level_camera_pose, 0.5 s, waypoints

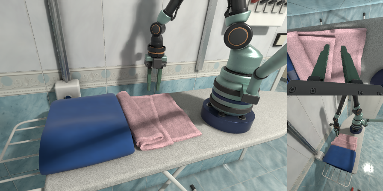R 56 304 642, 1 100 0, 99 -1 12, 27. Camera 1244, 2 47 88, 100 -5 0
R514576410501600500599499512027

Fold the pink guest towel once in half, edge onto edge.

R512583410
